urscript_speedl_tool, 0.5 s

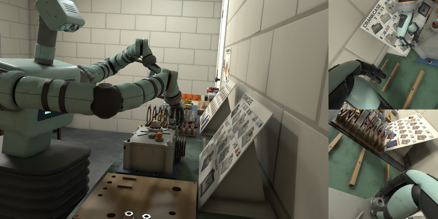R 58 263 1090, 0 100 -2, 54 2 84, 12, tips 12 26 104, 18 51 105, 3 51 106. L -22 148 1288, 0 100 0, -89 1 46, 66, tips 13 0 105, 20 -79 106, 5 -78 105. Camera 1241, 1 18 98, 100 -6 0

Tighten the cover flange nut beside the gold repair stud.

speedl(in_tool([-0.001, 0.003, 0.002, 0.00, 0.01, 2.10]), a=5) # right
rq_move(255) # right
set_thumb([-0.002, 0.001, 0.001]) # right
set_index([-0.001, -0.003, 0.000]) # right
set_middle([0.000, -0.002, 0.000]) # right
speedl(in_tool([-0.001, 0.000, 0.000, 0.00, 0.00, 0.00]), a=5) # left
rq_move(45) # left
set_thumb([0.000, 0.000, 0.000]) # left
set_index([0.000, 0.000, 0.000]) # left
set_middle([0.000, 0.000, 0.000]) # left
